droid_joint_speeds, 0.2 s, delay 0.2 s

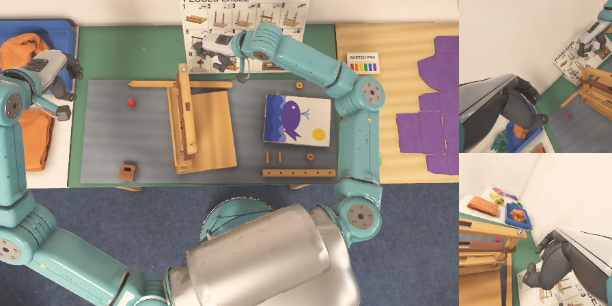R joints 86 36 -66 89 78 -60 19, 593 -94 310, 4 26 -97, 82 55 18, 14, tips 18 27 107, 17 67 108, 6 44 74. L joints 114 37 -62 74 85 -95 13, 561 223 508, 0 0 -100, -91 42 0, 33, tips 15 -23 125, 24 -70 125, 7 -71 126. Torso joints 331. Base. Camera 188 13 1154, 16 -7 -98, -38 -93 0

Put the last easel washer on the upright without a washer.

[-0.30, 0.32, 0.00, -0.14, 0.51, 0.04, -1.06, 0.84, 0.000, 0.000, 0.000, 0.000, 0.000, 0.000, 0.000, 0.000, 0.000, -0.02, 0.01, 0.00, 0.01, 0.00, 0.01, 0.00, 0.65, 0.000, 0.000, 0.000, 0.000, 0.000, 0.000, 0.000, 0.000, 0.000, 0.006, 0.000, 0.000, 0.00]
